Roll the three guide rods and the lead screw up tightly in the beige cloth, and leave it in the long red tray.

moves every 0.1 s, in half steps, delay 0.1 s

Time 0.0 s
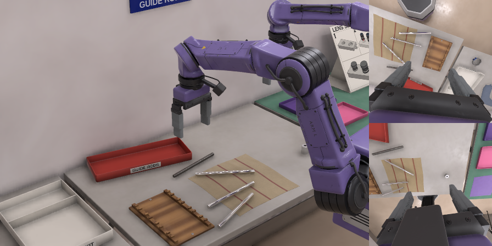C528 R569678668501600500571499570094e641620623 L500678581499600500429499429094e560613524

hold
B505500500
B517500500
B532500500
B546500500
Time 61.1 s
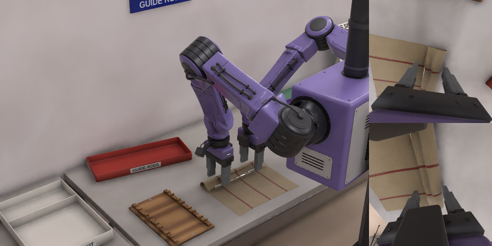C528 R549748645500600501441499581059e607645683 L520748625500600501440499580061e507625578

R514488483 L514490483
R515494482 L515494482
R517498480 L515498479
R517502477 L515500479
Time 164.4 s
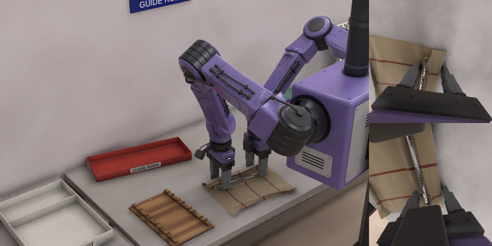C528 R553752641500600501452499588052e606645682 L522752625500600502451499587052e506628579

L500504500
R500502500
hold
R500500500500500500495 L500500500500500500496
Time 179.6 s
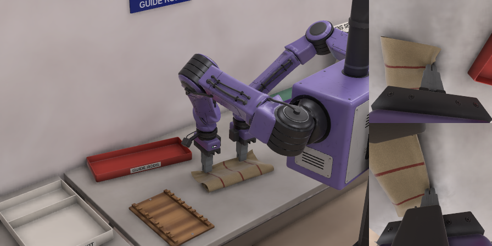C528 R542752661500600502452499588002e608650684 L511752645500600501451499587002e506639584

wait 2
R500502503 L499502502
R498502506
R496504507 L499502504
R495504506500502500514 L499502504500500500507
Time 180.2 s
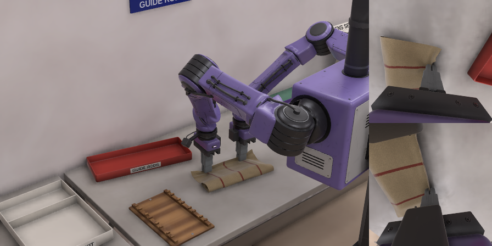C528 R542752662500600502452498588002e608650684 L511752645500600501451499587002e506639584

R495502506500500500507 L498502506
R496500507500500500507 L495500506500500500508
R495498509 L495500506
R495498509500500500503 L494498508500500500504
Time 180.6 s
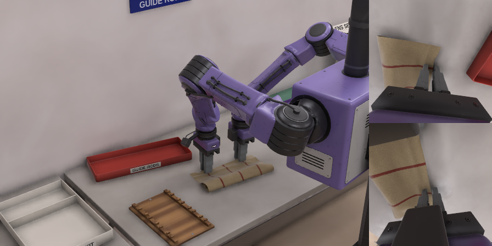C528 R541752663500600502452499588014e608650684 L511752646500600501451499587015e506640584

R496494507 L495494506
R498492506 L496490505
R499492504
L500494503
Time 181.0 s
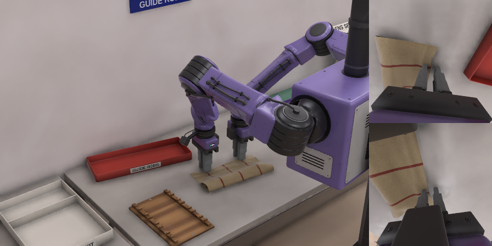C528 R541751664500600502452499588017e608650684 L510751647500600501451499587019e506640584

R500498500
hold
hold
R501492498 L500494497
R503482497 L501484496
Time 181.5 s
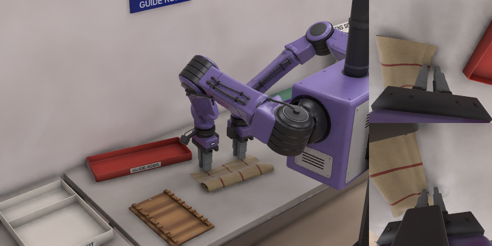C528 R541751664500600502452499588017e608650684 L510751647500600501451499587019e506640584

R504472493 L504474493
R506466487500500500507 L506466490500500500506
R509464476 L510462479
R514464468500500500508e507474501 L515464470500500500509
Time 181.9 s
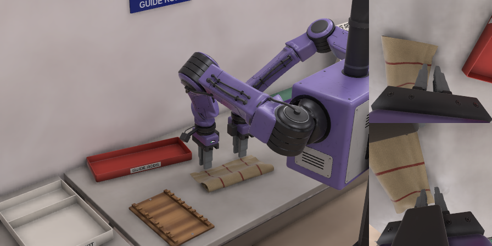C528 R541746663500600502452498588024e610646684 L511746646500600502451499587025e505635582

R518468457e506476500 L519468461e493460474
R523474451500500500508e504478498 L523476454500500500508e493462474
R524484447e498480496 L526486451e497468476
R525490445500500500507e495482493 L527494447500500500508
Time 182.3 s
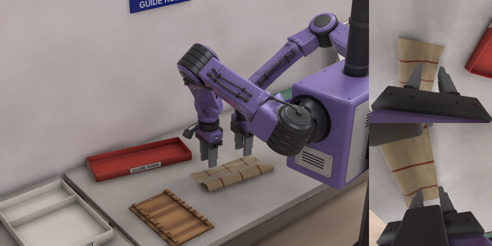C528 R544741656499600502452498588040e610641684 L514741639500600502451498587040e505628578

R525500445e491488492 L527502449
R525506448498500499506e491490492 L526506451498500499505
R523512454e488498493 L523510457
R522514461e488502493 L521512460498500499503
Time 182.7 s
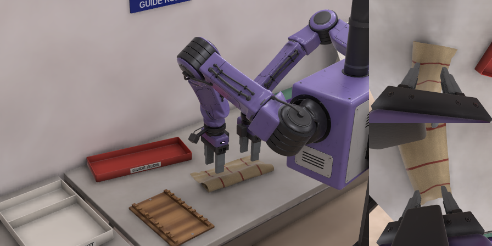C528 R549741647500600502452498588053e609640683 L518741631500600502451498587053e505624575

R517516470e491502495 L517514470500500500500
R515514479e493506496 L514512478
R509510486
R505506494500500500506
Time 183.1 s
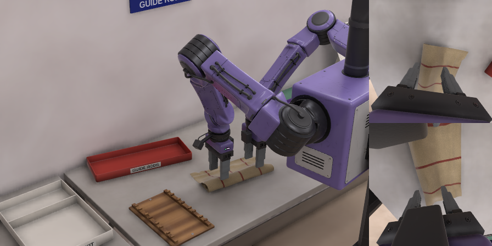C528 R551743642500600501452499588053e608640682 L521743626500600502451499587056e506623575

R501502498 L501502498
R500500500500500500497
hold
hold
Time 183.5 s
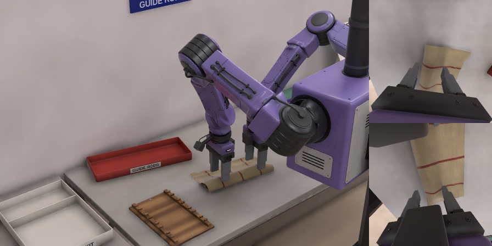C528 R552744641500600501452499588056e607640682 L521744625500600502451499587056e506623576

hold
R500502500 L500502500
R500506500 L500506500
R500512500 L500512500
R500516500 L500516500
R500520500 L502520501
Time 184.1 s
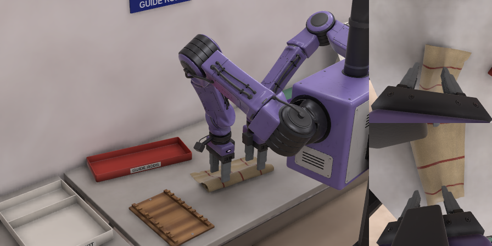C528 R552745641500600501452499588056e607641682 L521745625500600502451499587056e506624576

R500522500 L502522501
R500522500 L502522501
R498522499 L500522500
R500520497 L499520502
